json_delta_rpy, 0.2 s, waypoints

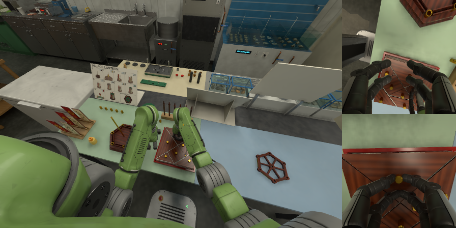R 484 53 912, 2 0 -100, 1 -100 0, 8, tips 19 -12 145, 18 12 145, -18 6 145, -18 -3 146. L 362 187 1018, -1 2 -100, 96 27 0, 30, tips 18 23 147, 18 -23 146, -18 -23 147, -18 23 147. Base. Camera 105 19 1659, 59 14 -79, 24 -97 0

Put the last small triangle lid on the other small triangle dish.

{"right": {"position": {"x": 0.3, "y": -0.5, "z": -2.2}, "rotation": {"roll": 0.0, "pitch": -0.1, "yaw": 0.0}, "grip": 0.00, "thumb": {"thumb_x": 0.0, "thumb_y": 27.9, "thumb_z": -16.9}, "index": {"index_x": 2.0, "index_y": -41.0, "index_z": -29.0}, "middle": {"middle_x": 0.0, "middle_y": -40.8, "middle_z": -31.8}, "ring": {"ring_x": 0.0, "ring_y": 39.9, "ring_z": -32.9}}, "left": {"position": {"x": -0.1, "y": 0.0, "z": 0.0}, "thumb": {"thumb_x": 0.0, "thumb_y": 0.4, "thumb_z": -0.3}, "index": {"index_x": 0.0, "index_y": 0.6, "index_z": 0.4}, "middle": {"middle_x": 0.0, "middle_y": 0.1, "middle_z": 0.1}, "ring": {"ring_x": 0.0, "ring_y": 0.3, "ring_z": 0.1}}}
